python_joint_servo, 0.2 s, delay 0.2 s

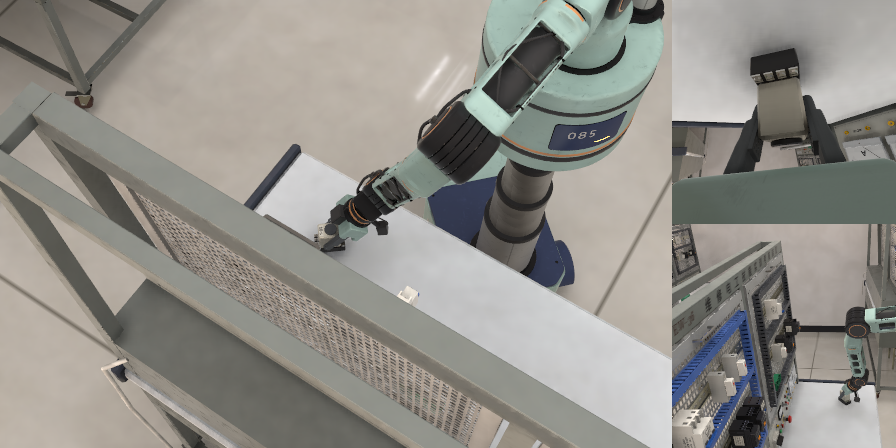R joints 50 93 -24 96 7 -32 46, 131 -537 30, -7 -58 -81, 99 -12 0, 37. Torso joints 454. Camera 1014 -648 1782, -46 7 -88, 21 98 -3
arm.servo_j([0.877, 1.625, -0.417, 1.673, 0.123, -0.564, 0.802])
arm.gripper.move(0.037)
torso.move(0.454)

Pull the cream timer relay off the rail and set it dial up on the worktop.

arm.servo_j([0.877, 1.632, -0.416, 1.670, 0.127, -0.575, 0.804])
arm.gripper.move(0.077)
